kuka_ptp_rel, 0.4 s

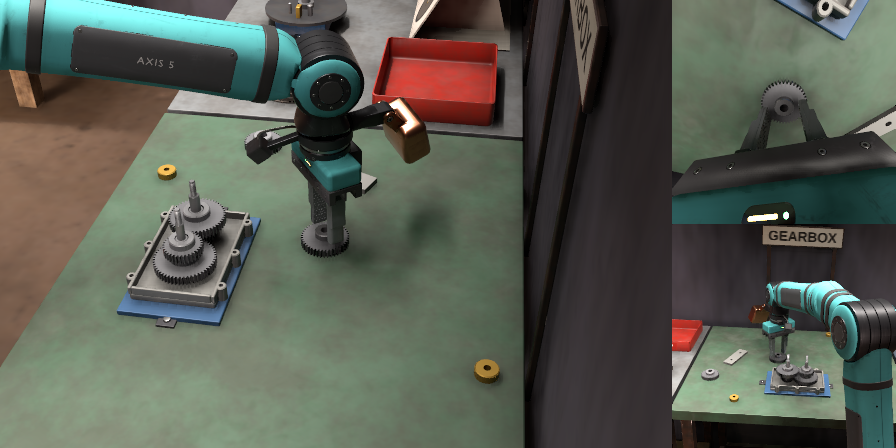R joints 16 14 92 0 74 -16, 761 -195 872, 0 0 -100, 0 100 0, 40. Camera 379 -986 1563, 35 70 -62, 89 -46 -1

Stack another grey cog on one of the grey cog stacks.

PTP_REL {A1 0.03, A2 0.10, A3 0.17, A4 0.00, A5 -0.27, A6 -0.03}
